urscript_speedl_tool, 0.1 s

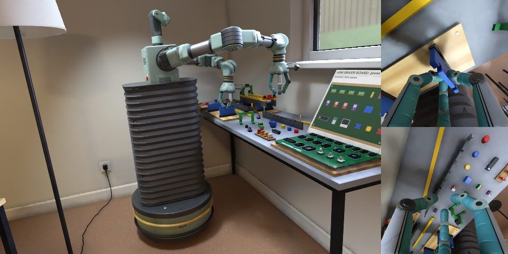R 442 193 1361, 0 100 0, -96 0 -27, 30, tips 0 -23 146, 20 11 146, -20 11 146. L 196 294 1600, -14 99 -9, 29 -5 -96, 4, tips 0 14 145, 6 -6 142, -5 -6 142. Base. Camera 1093, -2 24 97, 100 10 0

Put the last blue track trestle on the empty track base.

speedl(in_tool([0.000, 0.000, 0.000, 0.00, 0.00, 0.00]), a=5) # right
rq_move(202) # right
set_thumb([0.000, 0.000, 0.000]) # right
set_index([0.000, 0.000, 0.000]) # right
set_middle([0.000, 0.000, 0.000]) # right
speedl(in_tool([0.007, -0.005, 0.026, 0.00, 0.00, 0.00]), a=5) # left
rq_move(255) # left
set_thumb([0.000, 0.000, 0.000]) # left
set_index([0.000, 0.000, 0.000]) # left
set_middle([0.000, 0.000, 0.000]) # left
set_base([0.000, 0.000, 0.00])
